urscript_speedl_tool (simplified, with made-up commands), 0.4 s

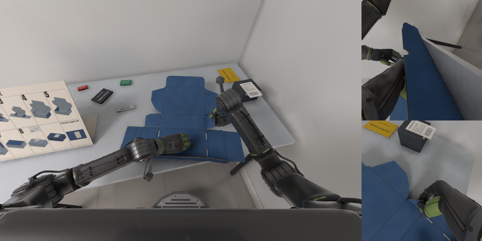R 154 550 402, -47 85 22, 87 42 25, 0, tips 16 41 122, 21 54 125, 5 53 125, -12 50 120, -27 51 109. L -25 604 286, 2 81 58, -100 3 0, 96, tips 12 11 122, 21 -110 122, 5 -106 125, -13 -107 122, -28 -104 102. Base. Head 0 55. Camera 1417, 0 82 57, 100 0 0

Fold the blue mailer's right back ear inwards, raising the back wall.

right: speedl(in_tool([-0.003, -0.011, -0.003, -0.34, -0.26, 0.28]), a=5)
right: rq_move(255)
right: set_thumb([0.000, 0.000, 0.000])
right: set_index([0.000, 0.000, 0.000])
right: set_middle([0.000, -0.002, -0.002])
right: set_ring([0.000, 0.000, 0.000])
right: set_little([0.000, 0.000, 0.000])
left: speedl(in_tool([0.000, 0.001, 0.001, 0.00, 0.00, 0.00]), a=5)
left: rq_move(19)
left: set_thumb([0.000, 0.000, 0.000])
left: set_index([-0.001, 0.009, 0.004])
left: set_middle([0.000, 0.000, 0.000])
left: set_ring([0.000, 0.000, 0.000])
left: set_little([0.000, 0.000, 0.000])
set_base([0.000, 0.000, 0.000])
set_head([0.00, 0.00])
